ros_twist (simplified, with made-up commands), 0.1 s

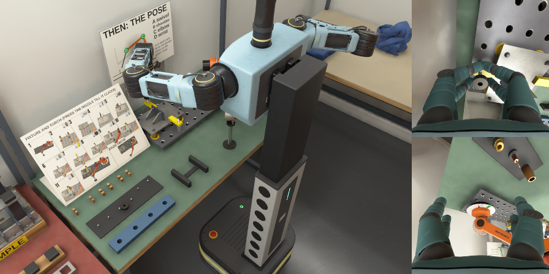R 251 -420 1041, 41 29 -87, -58 81 0, 112, tips 19 -66 131, 19 66 131, -19 66 131, -19 -66 131. L 553 99 976, 0 2 -100, -98 -18 -1, 0, tips 19 8 126, 19 -2 124, -19 -19 131, -19 19 131. Base. Camera -520 880 1987, 48 -52 -70, -74 -68 -1

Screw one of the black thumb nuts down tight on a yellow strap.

right_twist: {linear: {x: 0.000, y: 0.000, z: 0.000}, angular: {x: 0.00, y: 0.00, z: 0.00}}
right_gripper: {position: 0.112}
right_thumb: {thumb_x: 0.000, thumb_y: 0.000, thumb_z: 0.000}
right_index: {index_x: 0.000, index_y: 0.000, index_z: 0.000}
right_middle: {middle_x: 0.000, middle_y: 0.000, middle_z: 0.000}
right_ring: {ring_x: 0.000, ring_y: 0.000, ring_z: 0.000}
left_twist: {linear: {x: 0.002, y: 0.000, z: -0.023}, angular: {x: 0.00, y: 0.00, z: 0.00}}
left_gripper: {position: 0.000}
left_thumb: {thumb_x: 0.000, thumb_y: 0.000, thumb_z: 0.000}
left_index: {index_x: 0.000, index_y: 0.000, index_z: 0.000}
left_middle: {middle_x: 0.000, middle_y: 0.000, middle_z: 0.000}
left_ring: {ring_x: 0.000, ring_y: 0.000, ring_z: 0.000}
cmd_vel: {linear: {x: 0.000, y: 0.000}, angular: {z: 0.00}}
